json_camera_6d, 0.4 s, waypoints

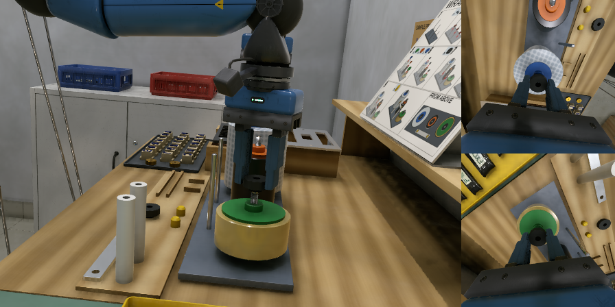R 36 31 602, -8 97 24, -91 -16 38, 33. L 60 -105 855, -8 97 24, -99 -10 5, 34. Base. Camera 303, 8 -97 -24
{"right": {"position": [0.036, 0.031, 0.602], "rotation": [-0.405, 0.187, -0.895, -0.911, -0.165, 0.378], "gripper": 0.033}, "left": {"position": [0.060, -0.105, 0.855], "rotation": [-0.069, 0.232, -0.970, -0.994, -0.098, 0.047], "gripper": 0.034}, "base": [0.000, 0.000, 0.000]}

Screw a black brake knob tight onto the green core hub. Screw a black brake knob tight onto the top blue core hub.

{"right": {"position": [0.036, 0.031, 0.602], "rotation": [-0.405, 0.187, -0.895, -0.911, -0.165, 0.378], "gripper": 0.000}, "left": {"position": [0.060, -0.102, 0.855], "rotation": [-0.069, 0.232, -0.970, -0.994, -0.098, 0.047], "gripper": 0.000}, "base": [0.000, 0.000, 0.000]}
